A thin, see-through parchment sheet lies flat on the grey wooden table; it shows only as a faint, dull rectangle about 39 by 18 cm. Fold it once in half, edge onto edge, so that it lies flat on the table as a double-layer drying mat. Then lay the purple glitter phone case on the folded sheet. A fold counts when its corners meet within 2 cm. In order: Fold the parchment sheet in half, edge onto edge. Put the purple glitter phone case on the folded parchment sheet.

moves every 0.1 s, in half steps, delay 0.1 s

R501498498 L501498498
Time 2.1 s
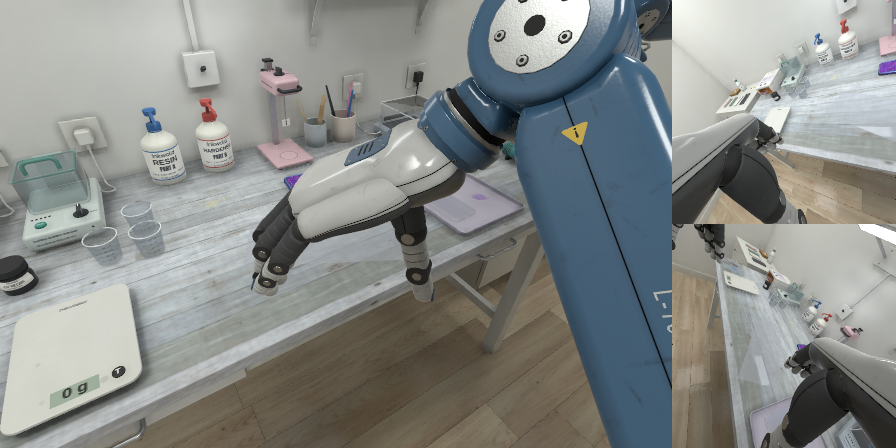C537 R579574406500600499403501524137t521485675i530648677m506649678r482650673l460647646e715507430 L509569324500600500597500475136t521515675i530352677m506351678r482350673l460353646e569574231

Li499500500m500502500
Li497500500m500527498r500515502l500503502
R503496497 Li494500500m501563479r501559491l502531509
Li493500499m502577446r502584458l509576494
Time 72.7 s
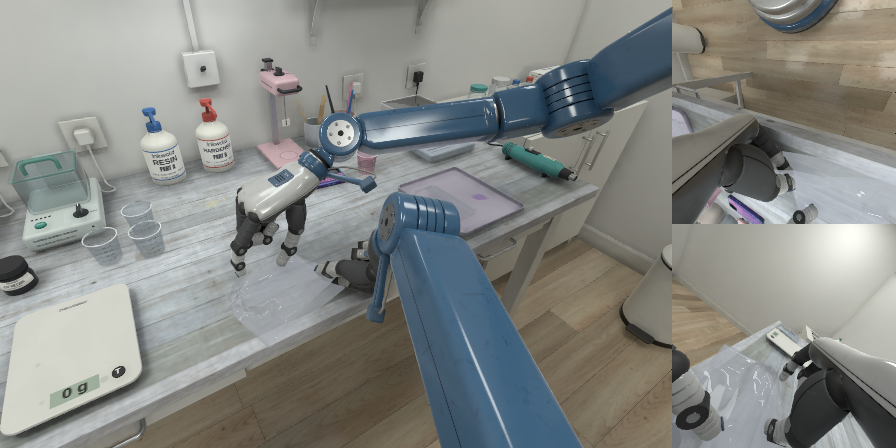C537 R470614378474595481423468445038t522522677i530611678m508551603r487547595l472548589e615550417 L501619373424546546438426473000t519448678i524430677m509437592r486440582l469441574e544558233

R503498509
hold
hold
R501496498
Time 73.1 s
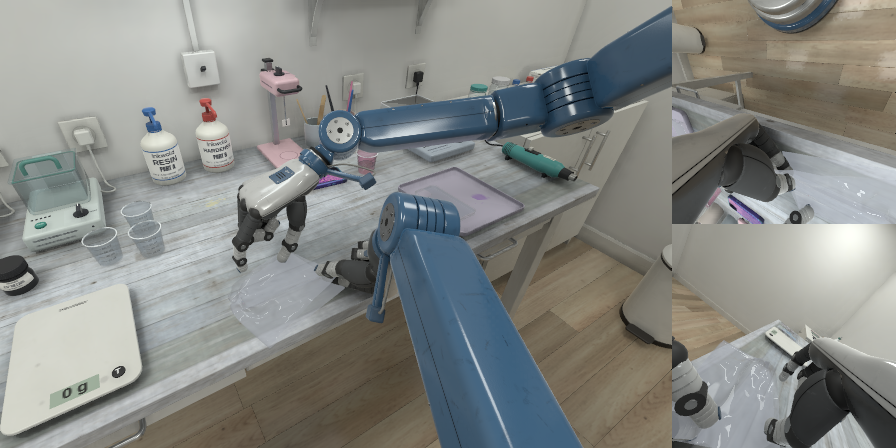C537 R470614380474595481423468445038t522522677i530611678m508551603r487547595l472548589e615549417 L501619373424546546438426473000t519448678i524430677m509437592r486440582l469441574e544558233

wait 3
R503496499
hold
hold
R501498498
hold
R501496503
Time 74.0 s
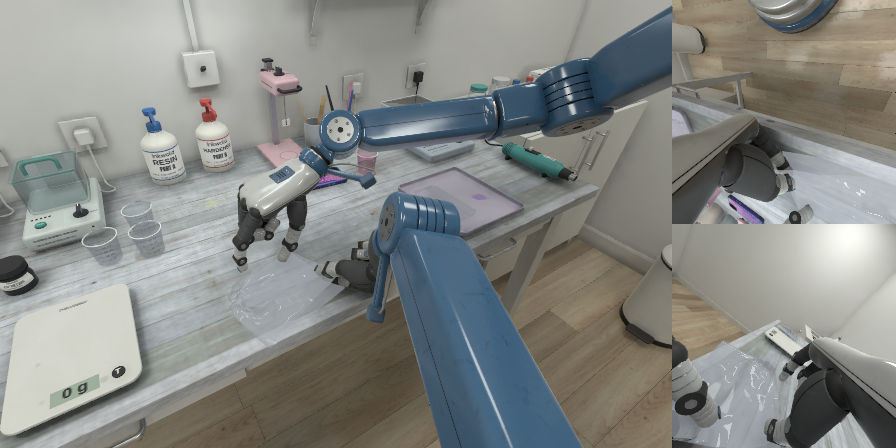C537 R470614380474595481423468445038t522522677i530611678m508551603r487547595l472548589e615549418 L501619373424546546438426473000t519448678i524430677m509437592r486440582l469441574e544558233

R502496511
R505498516
R507500517
R506502513
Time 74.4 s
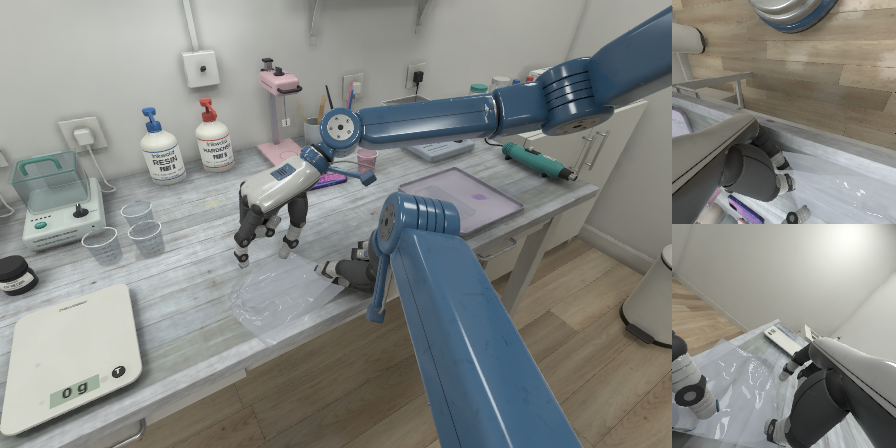C537 R470614383474595481423468445038t522522677i530611678m508551603r487547595l472548589e615549418 L502619373424546546438426473000t519448678i524430677m509437592r486440582l469441574e544558233

R503504509
R503506503
R502506501t499499500
R501506498t497497501
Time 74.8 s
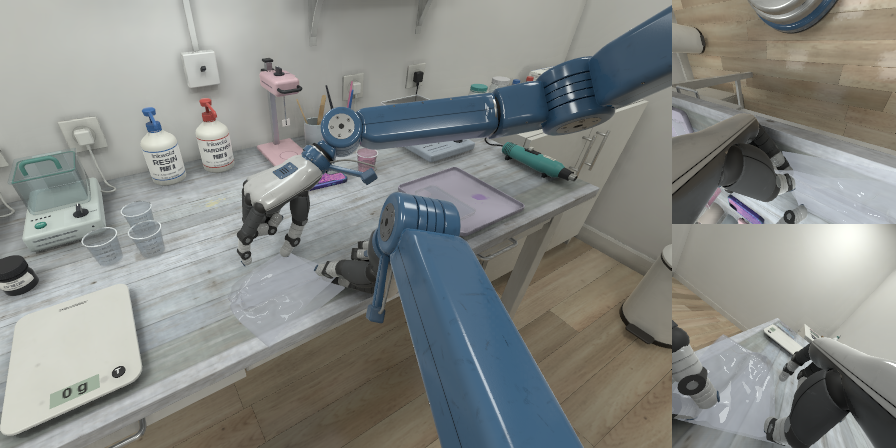C537 R471614385474595481423468445036t523523676i530611678m508551603r487547595l472548589e616549418 L501619373424546546438426473000t519448678i524430677m509437592r486440582l469441574e544558233

R501506496t496494501
Rt494492501
Rt493491500
Rt492490499
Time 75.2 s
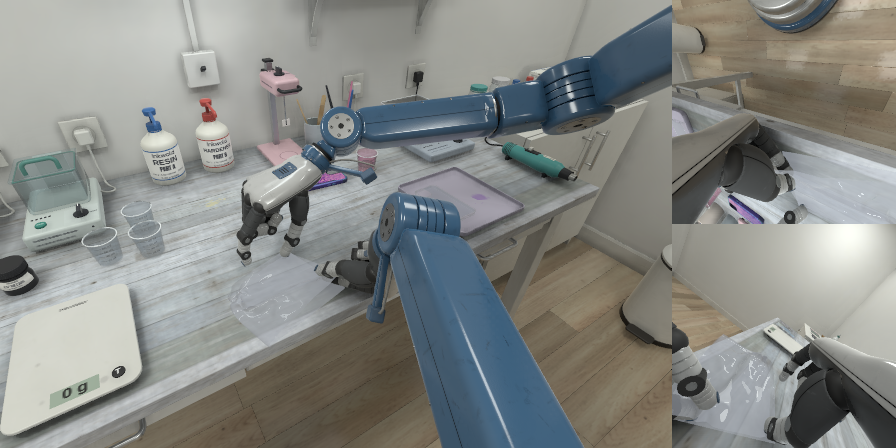C537 R471614385474595481422468445037t522523677i530611678m508551603r487547595l472548589e615549418 L501619373424546546438426473000t519448678i524430677m509437592r486440582l469441574e544558233

Rt492489499
Rt494489499
Rt496490499
Rt499491500
Rt501493500
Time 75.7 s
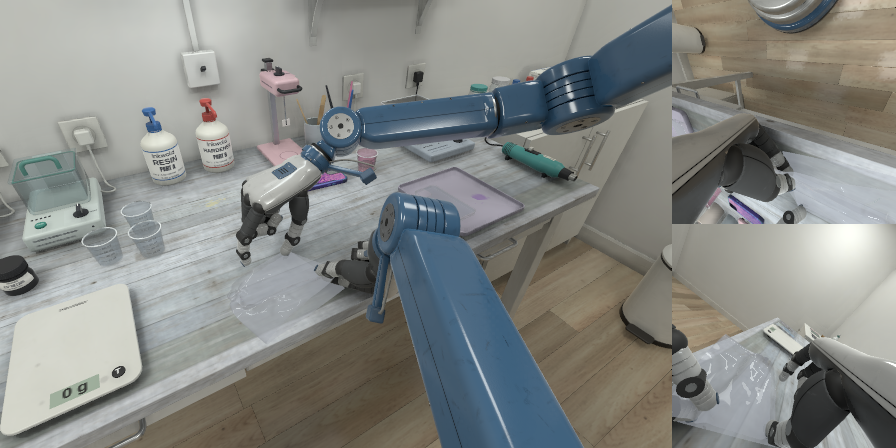C537 R471614384474595481422468446040t519520676i530611678m508551603r487547595l472548589e615549418 L501619373424546546438426473000t519448678i524430677m509437592r486440582l469441574e544558233

Rt503495501
Rt503497502
Rt503498503
Rt503499503
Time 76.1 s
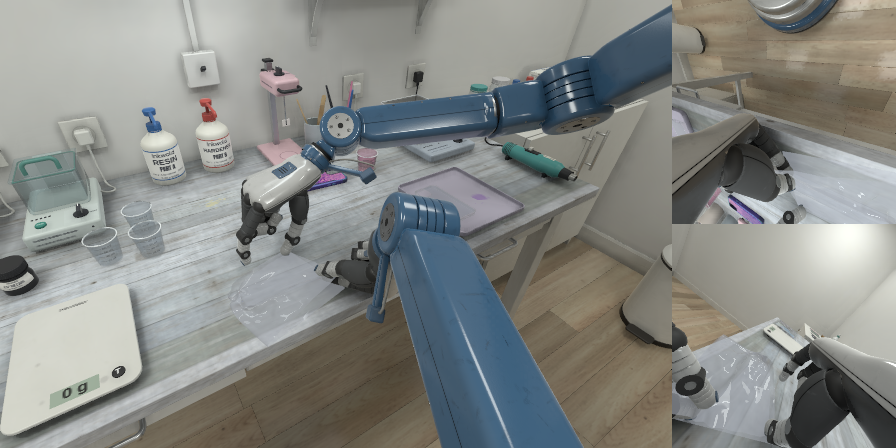C537 R471614385474595482423468445039t521521677i530611678m508551603r487547595l472548589e615549418 L502619373424546546438426473000t519448678i524430677m509437592r486440582l469441574e544558233

Rt503498501
R504510495
Rt503496498
Rt503495496
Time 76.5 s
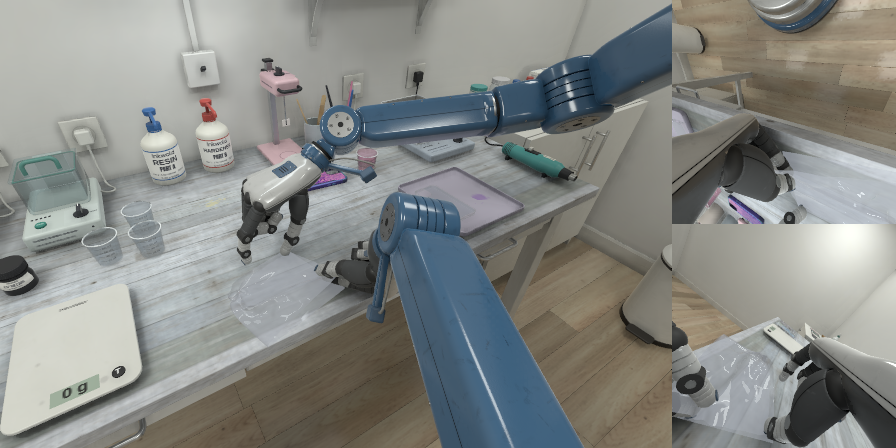C537 R471614385475595482423469445037t522523678i530611678m508551603r487547595l472548589e615548419 L502619373424546546438426473000t519448678i524430677m509437592r486440582l469441574e544558233

Rt504499496
Rt504500497
Rt503495500
Rt501492503
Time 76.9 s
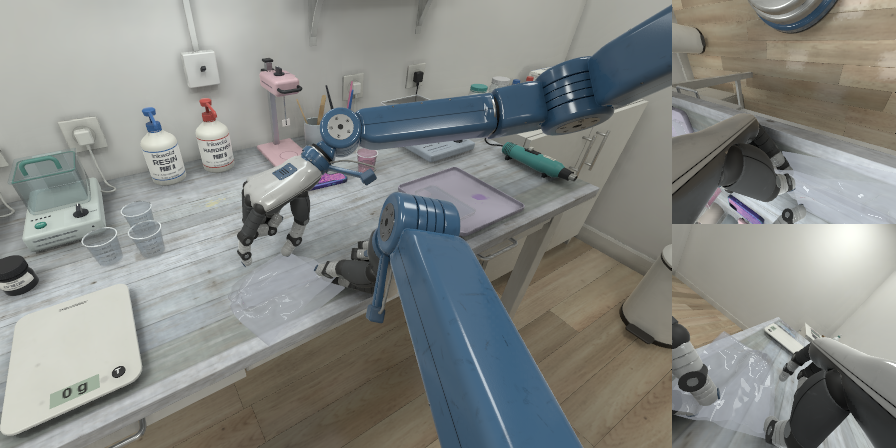C537 R471615385474595482423468445037t525523673i530611678m508551603r487547595l472548589e615549418 L501619373424546546438426473000t519448678i524430677m509437592r486440582l469441574e544558233

Rt500494505
Rt500501505
R503502497t499501505
R504498495t498498503
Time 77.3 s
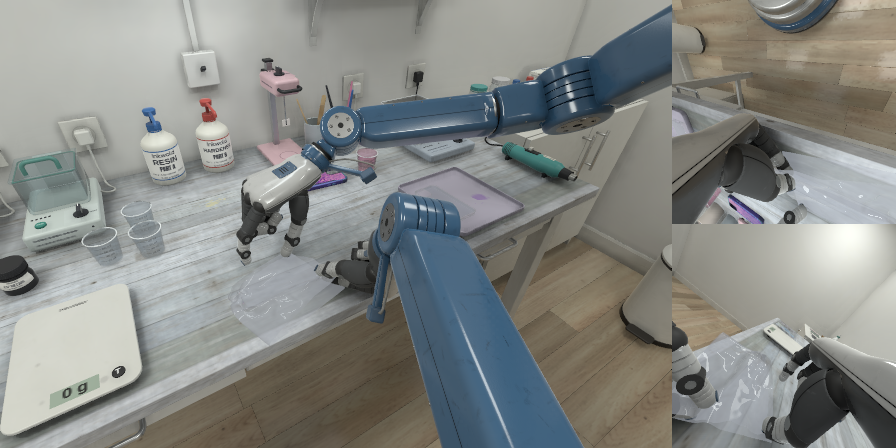C537 R471614385474595482423468445037t525523678i530611678m508551603r487547595l472548589e615549418 L502619373424546546438426473000t519448678i524430677m509437592r486440582l469441574e544558233

R500486494t497495500
R499470491t495493496
R489452484502500501500t496495495e484482511
R478444471506500496500t498501497
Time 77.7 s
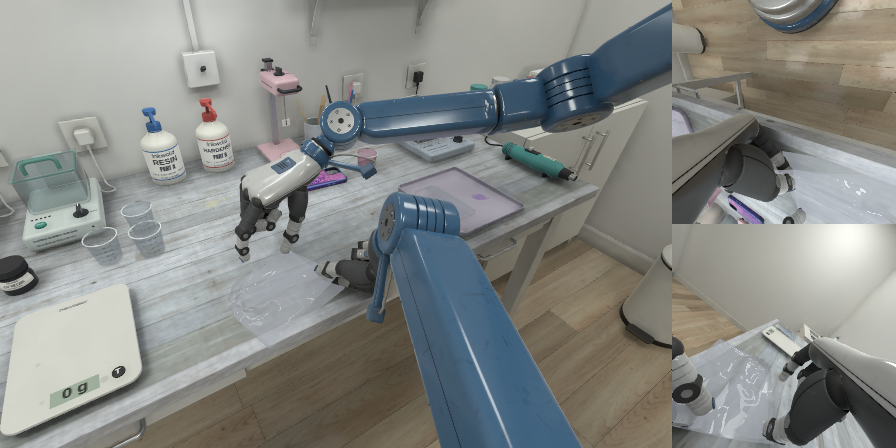C537 R470610384474595481423468445041t521519678i530611678m508551603r487547595l472548589e616548419 L502619373424546546438426473000t519448678i524430677m509437592r486440582l469441574e544558233

R465448459507500492500t501503500
R458460448506500489500
R456472443505500491500
R455480445506500494500t500501500
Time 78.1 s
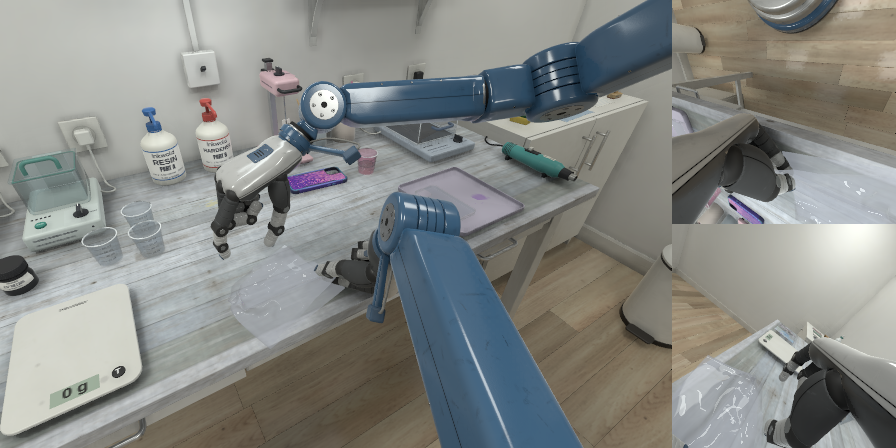C537 R463602376480597485421475444039t521521677i530611678m508551603r487547595l472548589e607543420 L502619373424546546438426473000t519448678i524430677m509437592r486440582l469441574e544558233

R460486449506500496500
R466490457503500497500
R479492470503500499500
hold
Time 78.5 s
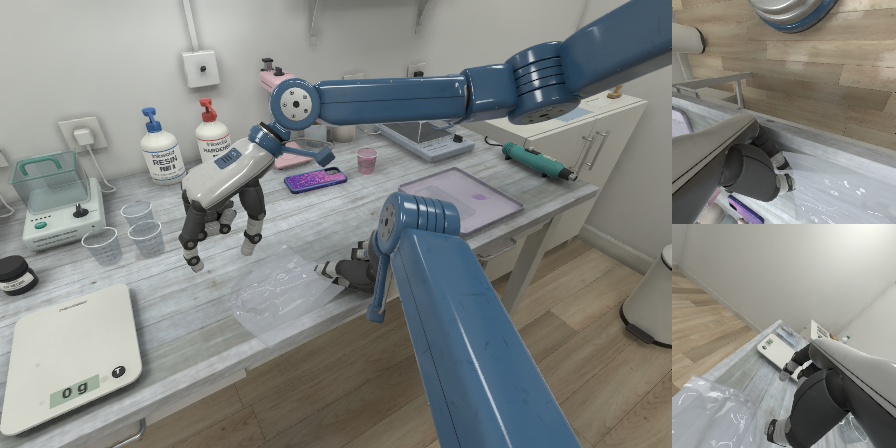C537 R455600367484598488420480443038t521522677i530611678m508551603r487547595l472548589e596542414 L502619373424546546438426473000t519448678i524430677m509437592r486440582l469441574e544558233

R499496496
R503498499500500500500
hold
hold
R510498478499500502500
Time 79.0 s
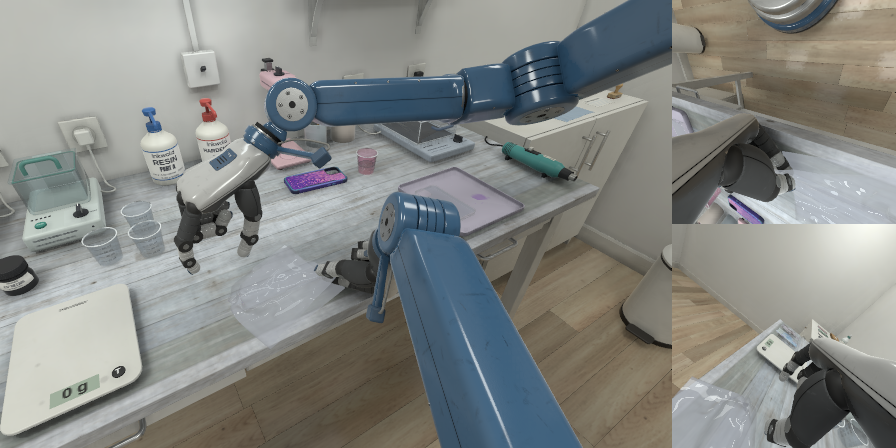C537 R455600366484598488420480443038t521522677i530611678m508551603r487547595l472548589e594542413 L502619373424546546438426473000t519448678i524430677m509437592r486440582l469441574e544558233

R516500459499500504500
R524504441496500505500
R527506433496500507500
R531516428495500509500
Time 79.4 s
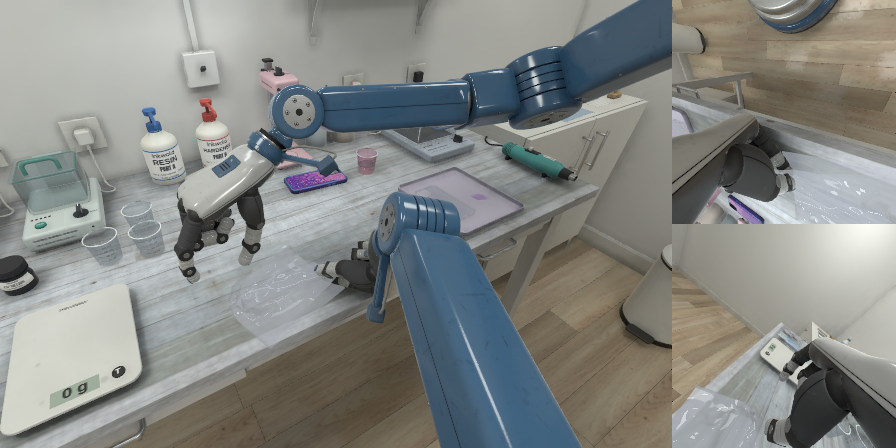C537 R457600359482598487421478443038t521522677i530611678m508551603r487547595l472548589e597544412 L502619373424546546438426473000t519448678i524430677m509437592r486440582l469441574e544558233

R529526434492500512500
R524542449489500513500
R518552466489500513500
R510550482
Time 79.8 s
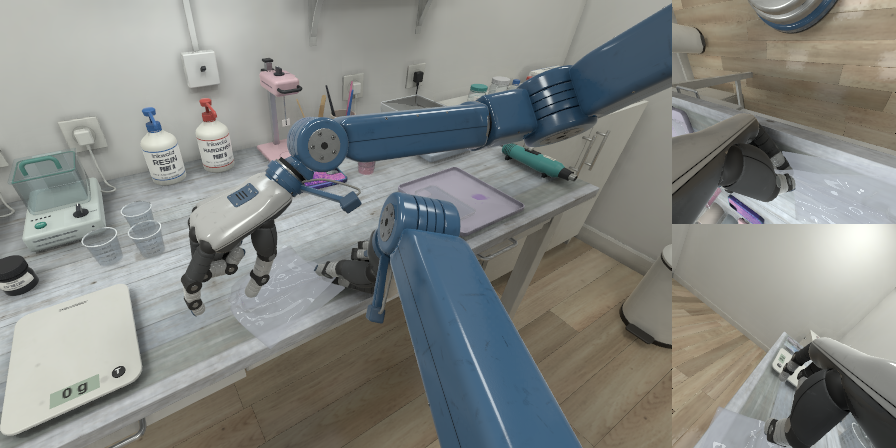C537 R462605346475595482422469445038t521522677i530611678m508551603r487547595l472548589e604552409 L502619373424546546438426473000t519448678i524430677m509437592r486440582l469441574e544558233

R505540491
R501524496
R503516497
hold
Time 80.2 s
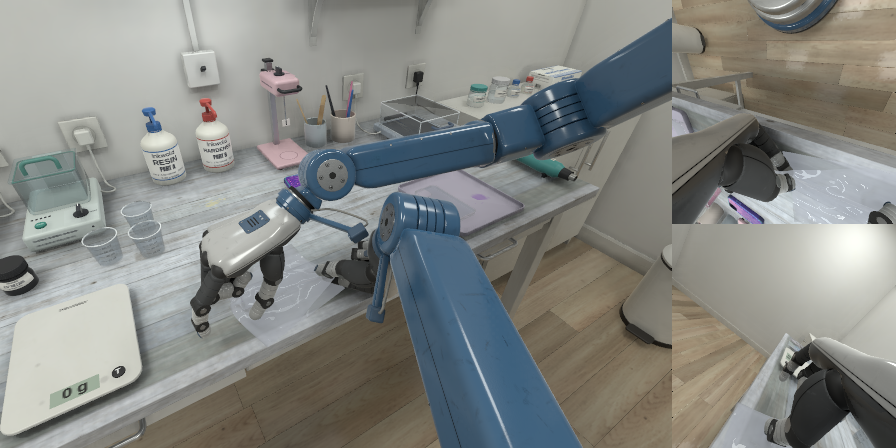C537 R463614344472594480424465446038t521522677i530611678m508551603r487547595l472548589e606555406 L502619373424546546438426473000t519448678i524430677m509437592r486440582l469441574e544558233

R502504501t500499500
R496500505
R492494512t500497501
R487494521t499496501
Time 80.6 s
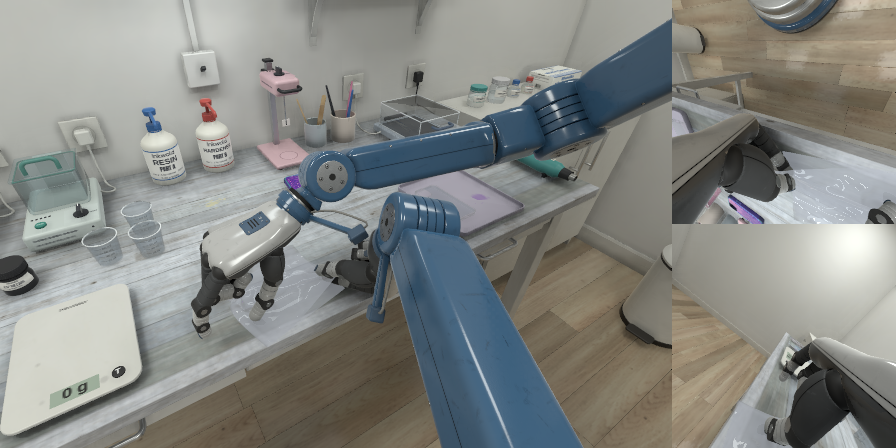C537 R463614344472594480423465446037t522523677i530611678m508551603r487547595l472548589e606555406 L502619373424546546438426473000t519448678i524430677m509437592r486440582l469441574e544558233

R483494526t499497500
R480496529t500500499
R478496533t500501499
R477496532
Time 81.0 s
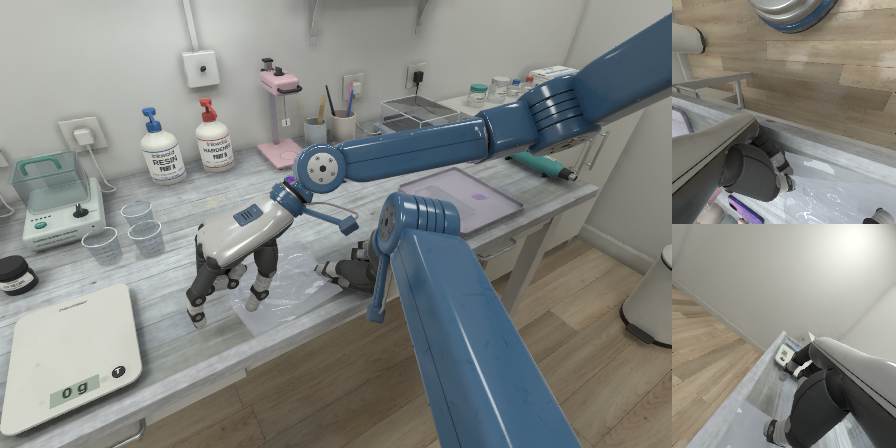C537 R459614350472594480423465446040t521520677i530611678m508551603r487547595l472548589e603553406 L502619373424546546438426473000t519448678i524430677m509437592r486440582l469441574e544558233

R477496530
R476498528
R477498524
R477498513
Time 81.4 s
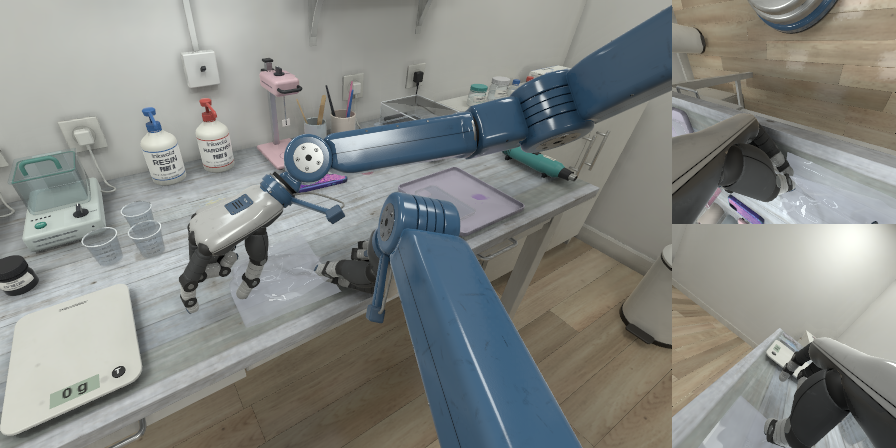C537 R454613356472594479424465446039t522521676i530611678m508551603r487547595l472548589e599551406 L502619373424546546438426473000t519448678i524430677m509437592r486440582l469441574e544558233

R478496503
R479496493
R484496490
R491498490
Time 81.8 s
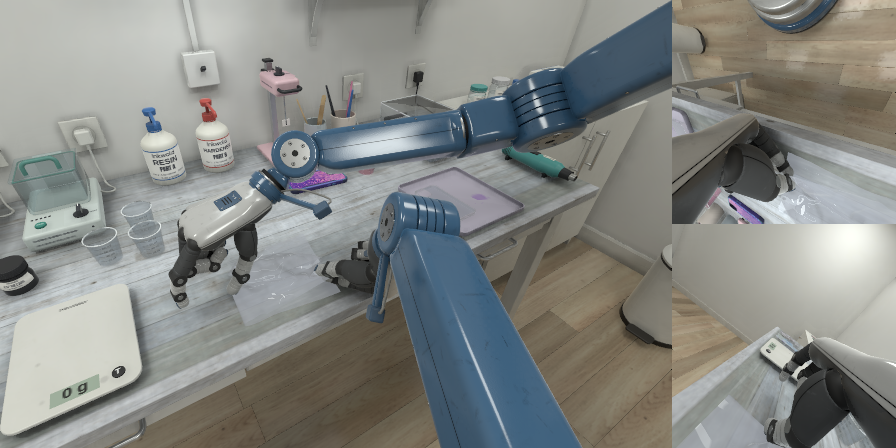C537 R449614358472594479424465446039t522521676i530611678m508551603r487547595l472548589e595550404 L502619373424546546438426473000t519448678i524430677m509437592r486440582l469441574e544558233

R497496495
hold
hold
hold
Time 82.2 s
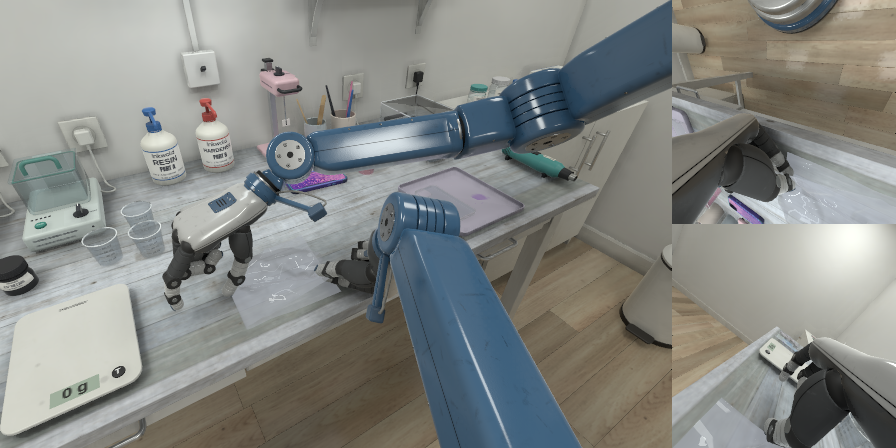C537 R448613357472594480424465446039t522521676i530611678m508551603r487547595l472548589e594550403 L502619373424546546438426473000t519448678i524430677m509437592r486440582l469441574e544558233

hold
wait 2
R503484499
R505474504e496488511
R514472520
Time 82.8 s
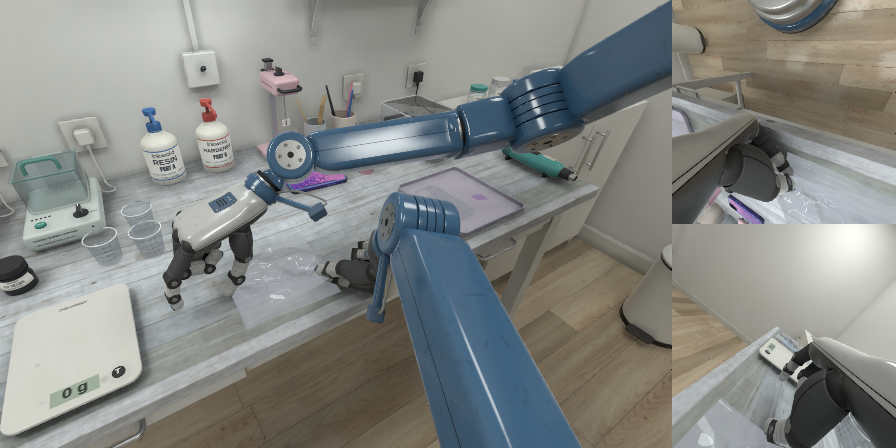C537 R448613357472594480424465446039t522521676i530611678m508551603r487547595l472548589e594550403 L502619373424546546438426473000t519448678i524430677m509437592r486440582l469441574e544558233

R522486535
R520506534
R512522521
R506528508
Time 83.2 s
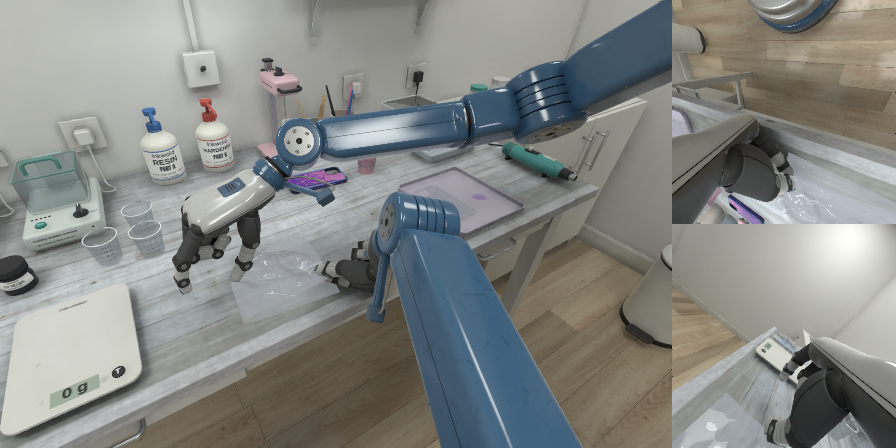C537 R451610363471594480424465446039t521521676i530611678m508551603r487547595l472548589e597549408 L502619373424546546438426473000t519448678i524430677m509437592r486440582l469441574e544558233

R502520501
R501512496
hold
R501506496t499499501
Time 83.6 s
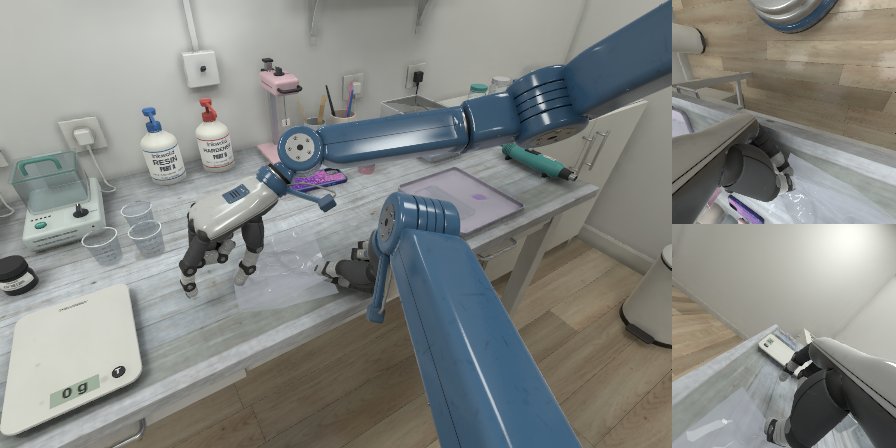C537 R452614364472594480423465446038t522522676i530611678m508551603r487547595l472548589e597550406 L502619373424546546438426473000t519448678i524430677m509437592r486440582l469441574e544558233

Rt499497502
R501506496t499496502
Rt498495502
Rt498494500
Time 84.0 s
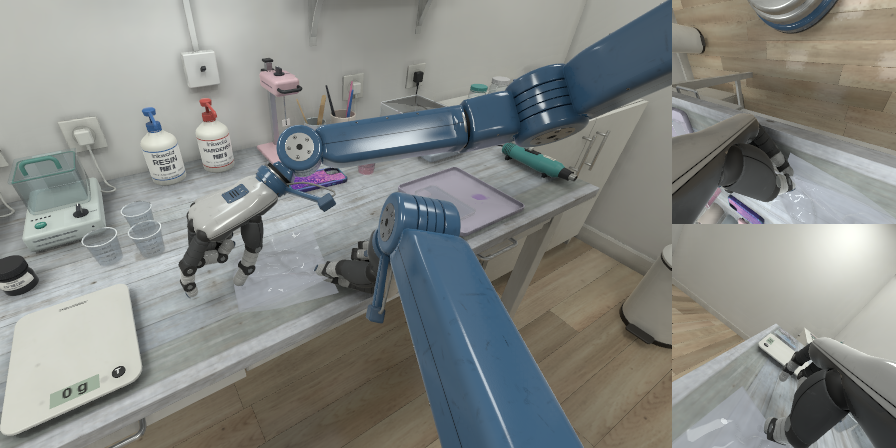C537 R452614364472594480423466446037t522523677i530611678m508551603r487547595l472548589e597549407 L502619373424546546438426473000t519448678i524430677m509437592r486440582l469441574e544558233

Rt497493499
Rt497492497 L501498496t503491497i500501499m500501503r500501502l501501502
Rt497494497 L501492496t503500498i498490501m500501508r500500505l500501502
Rt498496498 L501490498t503507498i498482501m500500509r500504507l500501506
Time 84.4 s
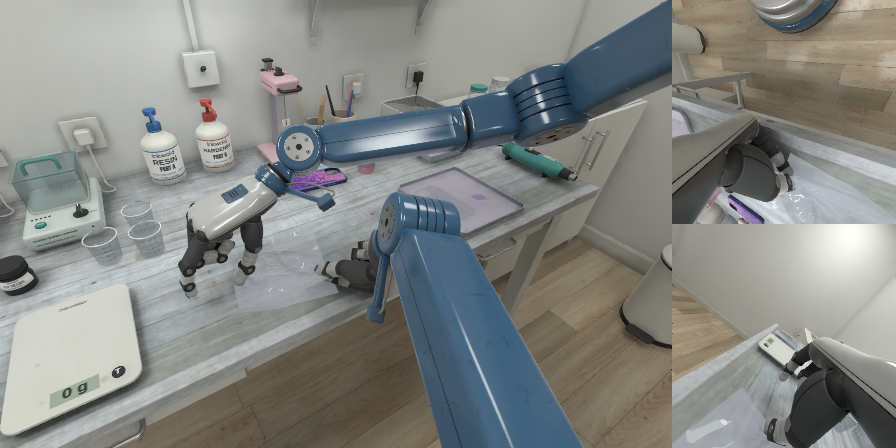C537 R451614364472594480423466446038t521522677i530611678m508551603r487547595l472548589e597549406 L502619373424546546438426473000t519448678i524430678m509437592r486440582l469442575e544558233

Rt498494499 L501488498t503509499i498482501m500500505r500502509l500501504
Rt497493502 L501490498i498483501m500500503l500501503
Rt497493504 L503494497t500503500i498485501m500500503r500499504l500500502
Rt500496505 L506496496i498486501m500500503l500500502
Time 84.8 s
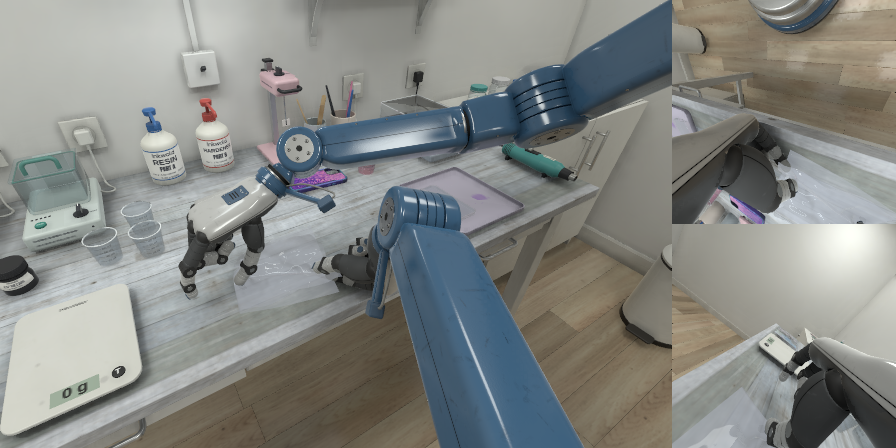C537 R451615364472594480423465446039t521521674i530611678m508551603r487547595l472548589e597550406 L501616373424547546438426473006t522455677i523418677m509437601r486443592l469443580e544557233

Rt502495504 L511498493i498487501m500500503r500500501l501500502
Rt503494502 L516500491i498489502m500501502l501500502
R503512497499498502500t502493500 L522500486
Rt501492497 L527500482l500501502
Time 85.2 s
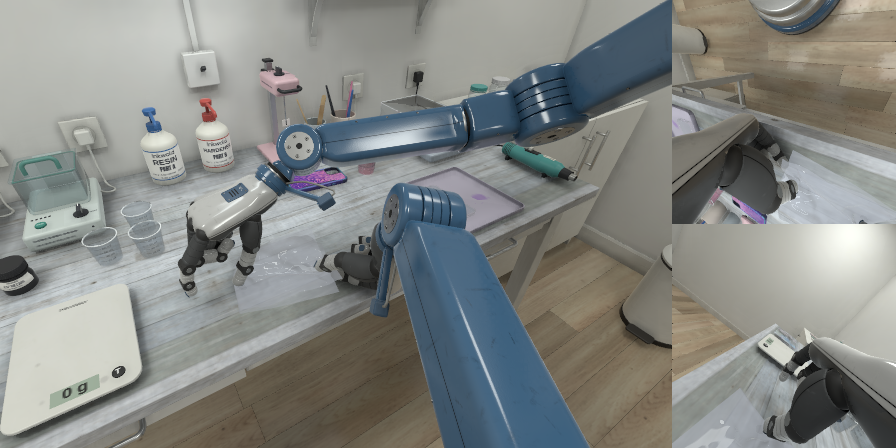C537 R451613365472594480423466446037t523523680i530611678m508551603r487547595l472548589e597549407 L503615372425547546438426473010t522456676i522410677m509438605r486443594l469443582e544557232

Rt501494495 L531500477i499495501e506506483
Rt500499494 L539498473i499497501e507508479
Rt500504495 L543494472l501501501e510510478
Rt499500499 L546490471i500499501e512512477
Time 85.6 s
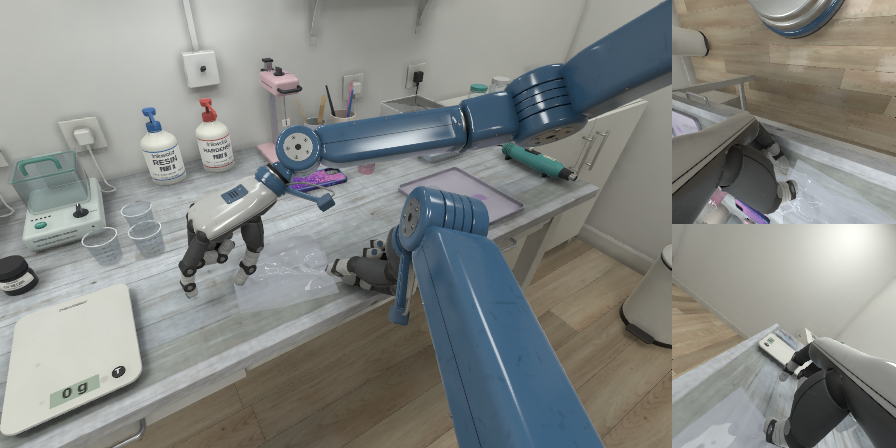C537 R451615365472594480424466445038t523522674i530611678m508551603r487547595l472548589e597549406 L509615369424547546438426473012t522456676i521407678m509438606r486443594l469444584e545559228

Rt498491503 L544484470i500501501l501500500e510510478
Rt499491505 L546480471i501505499e509508480
Rt502498506 L543482472i501506499e510508482
Rt504501505 L532484479e508506488
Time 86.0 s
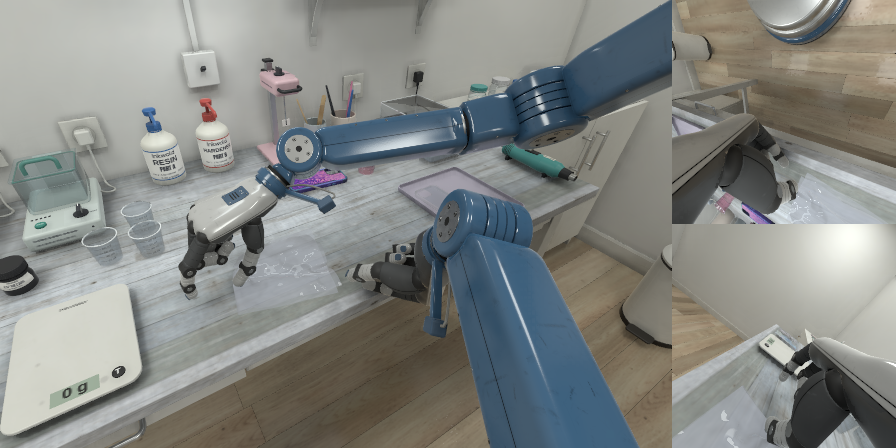C537 R451615364472594479424465446037t522523675i530611678m508551603r487547595l472548589e597550406 L518612363425547546438426473011t522456676i521407679m509438605r486443594l470445585e547562222

Rt503497504 L523486487e504502495
Rt502492502 L511492493500498500500
Rt500487499
Rt498491496 L499500497
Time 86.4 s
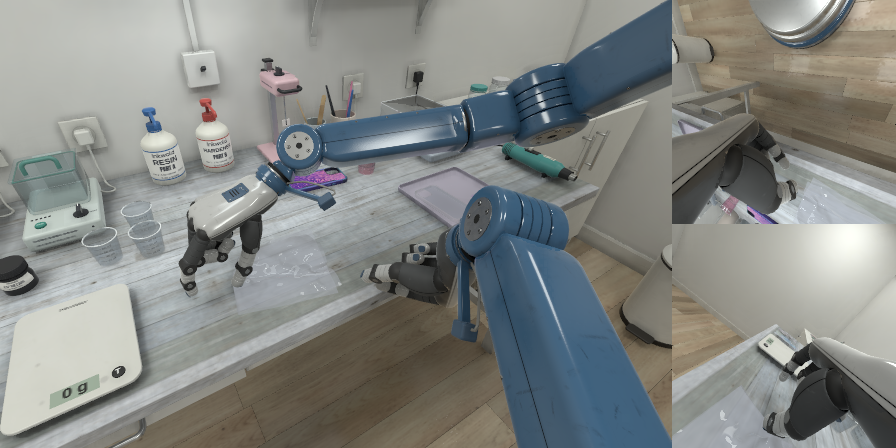C537 R451614365472594480424465446034t525526680i530611678m508551603r487547595l472548589e597549406 L523609360424546546438426473009t522456676i522411678m509438605r486443594l470444585e549562220

Rt497495494
R506506496t497500494
R505494497t498503495
R503476499t497497499
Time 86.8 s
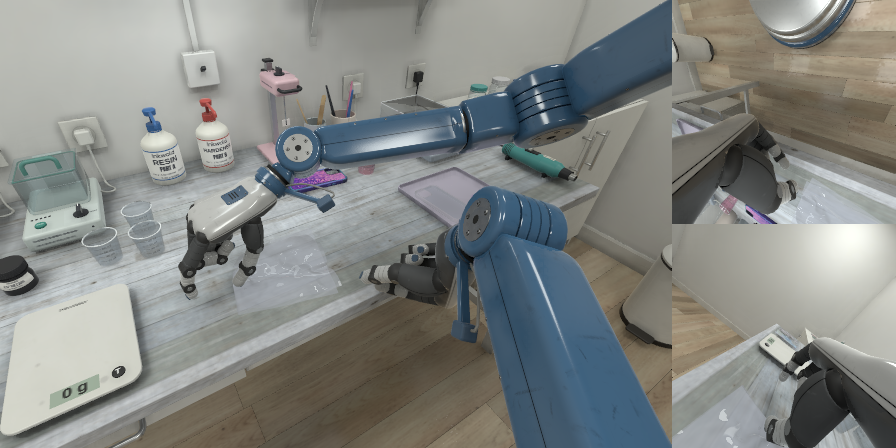C537 R451615364472594480424466445036t522524674i530611678m508551603r487547595l472548589e597549406 L523610360424547546438426473009t522456676i522412678m509438605r486443594l470444585e549562220

R501456498t498493503
R501444496500502500500t500495505
R504442501501508498500t501500504
R505444510499516496500
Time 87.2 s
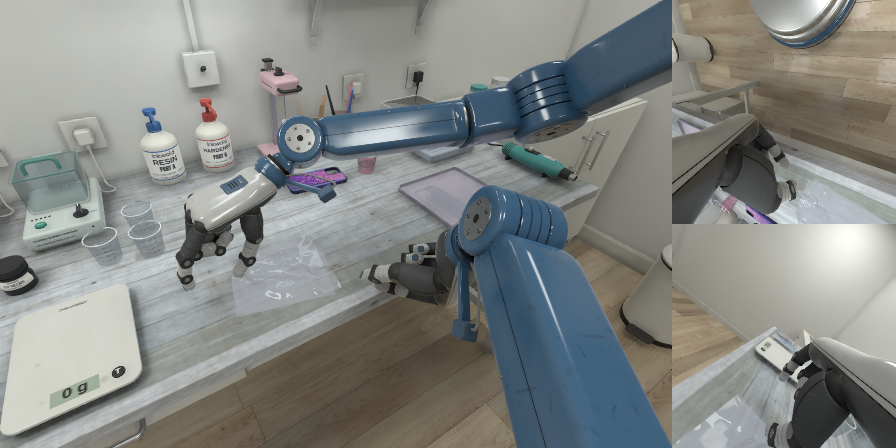C537 R452608364471594480423465446041t520519675i530611678m508551603r487547595l472548589e598548409 L523610360424547546438426473009t522456676i522412678m509438605r486443594l470444585e549562220

R506450519501524492500
R509456528501530490500e510482527
R513460538501532490500
R516464547501534492500
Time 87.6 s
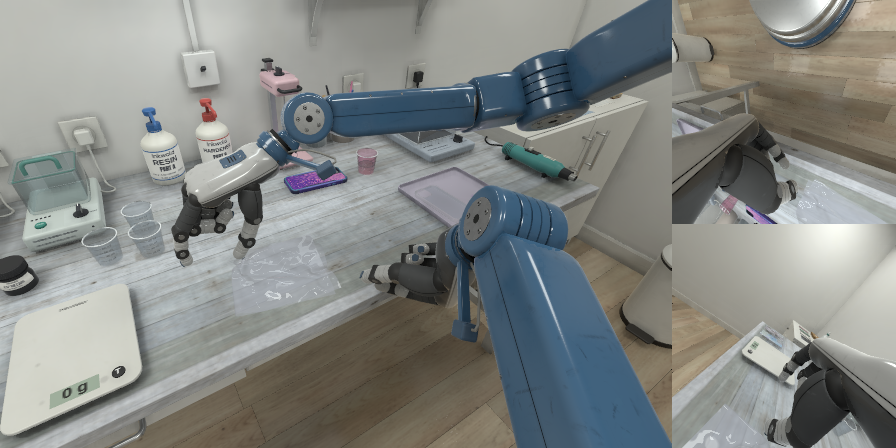C537 R453598368474595484414469459039t521521677i530611678m508551603r487547595l472548589e601544415 L523610360424547546438426473009t522456676i522412678m509438605r486443594l470444585e549563220

R519468555499534489500
R521474564499534489500
R524478572501534490500
R527482577502534488500
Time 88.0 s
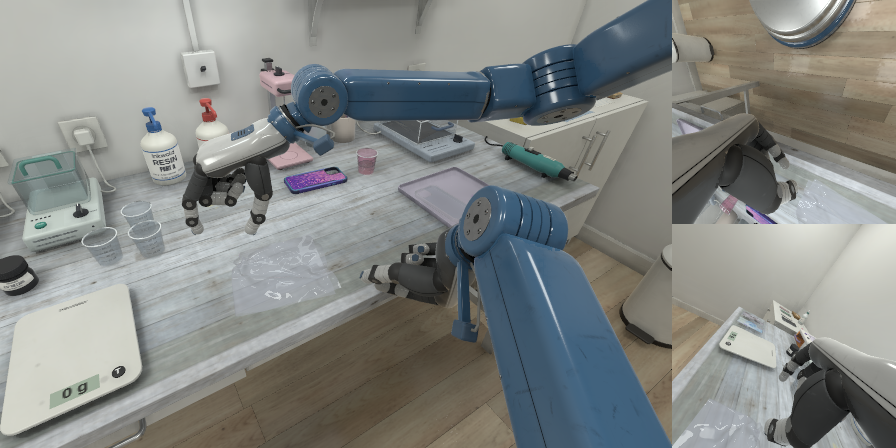C537 R456592381477597489405476481039t521521677i530611678m508551603r487547595l472548589e606544418 L523610360424547546438426473009t522456676i522412678m509438605r486443594l470444585e549563220

R529484584502534488500
R532486587502534488500
R535490592502534488500
R538492595502534488500
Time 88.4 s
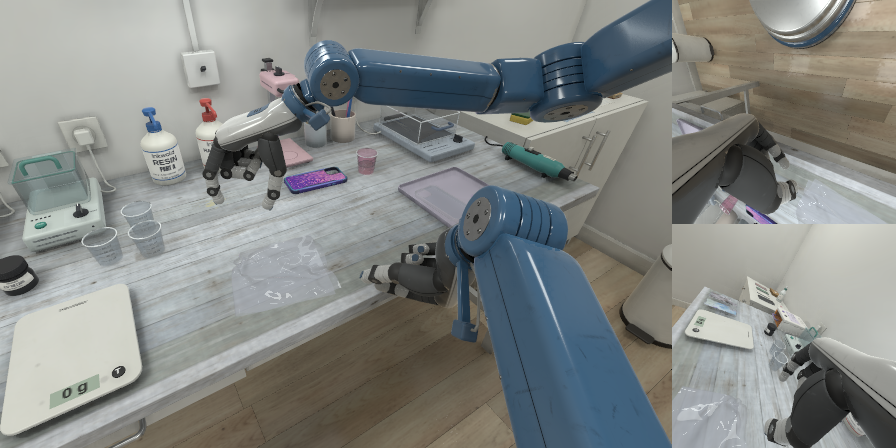C537 R462589398483598494402483505039t521521677i530611678m508551603r487547595l472548589e611543422 L523610360424547546438426473009t522456676i522412678m509438605r486443594l470444585e549563220

R540496594502532488500
R540498594502532488500
R542500594502532488500e511484518
R543502592502532488500
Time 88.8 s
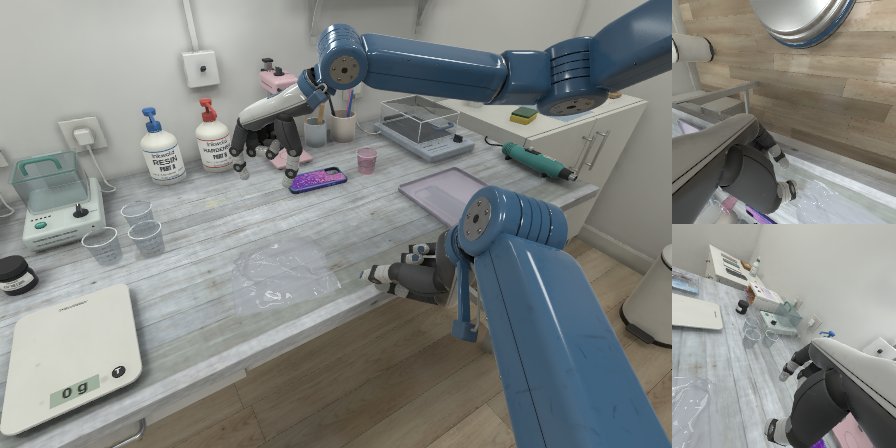C537 R470588418489599498405490528039t521521677i530611678m508551603r487547595l472548589e616542425 L523610360424547546438426473009t522456676i522412678m509438605r486443594l470444585e549563220

R544504589502530488500
R544504582502528488500
R541506573501526490500
R533506558503520492500
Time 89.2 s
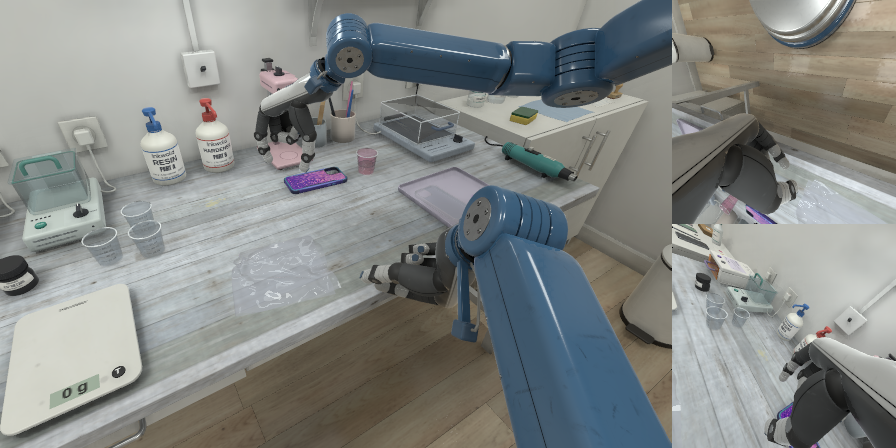C537 R479589437496600499412497548039t521521677i530611678m508551603r487547595l472548589e620539429 L523610360424547546438426473009t522456676i522412678m509438605r486443594l470444585e549563219

R521504530502512494500
hold
R503498497
hold
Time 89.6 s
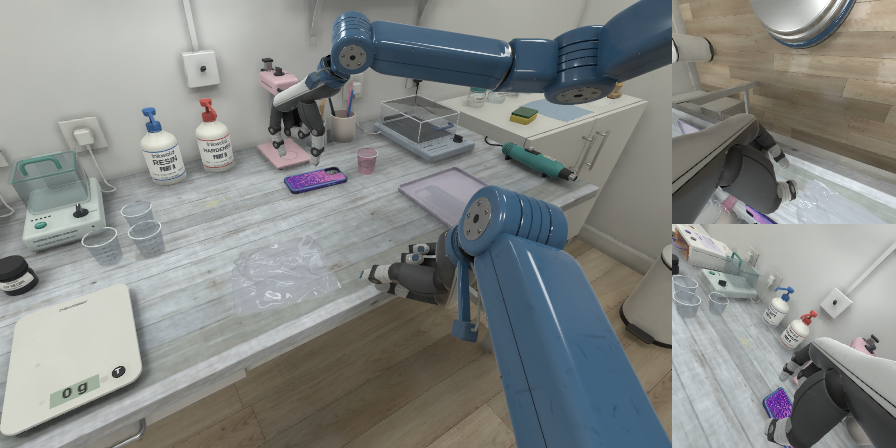C537 R483590445499600500418500557039t521521677i530611678m508551603r487547595l472548589e621538430 L523610360424547546438426473009t522456676i522412678m509438605r486443594l470444585e549563219

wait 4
R501498496
hold
hold
hold
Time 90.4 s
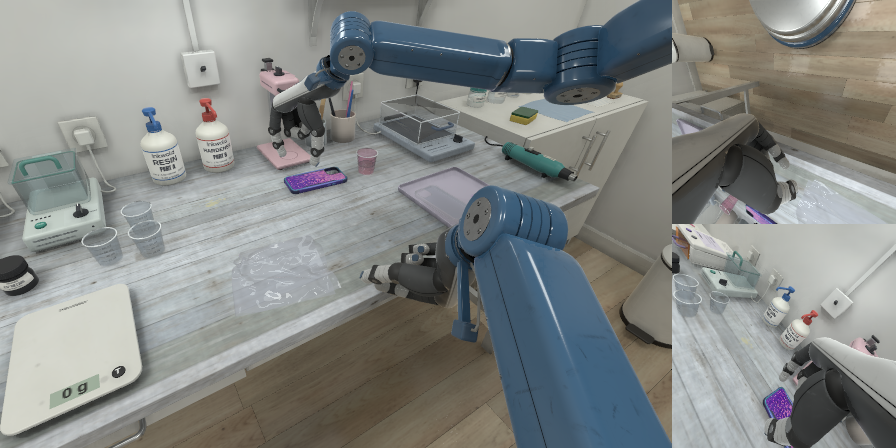C537 R483591445500600500418500557039t521521677i530611678m508551603r487547595l472548589e621538430 L523610360424547546438426473009t522456676i522412678m509438605r486443594l470444585e549563219

Rt500484500i500516500m500503511r499502510l502502509
Rm501503511l502503509
Rm500503511r498502511l499502509
Rm499504511r497503511l499503509
Rm499505511r498504511l499503509
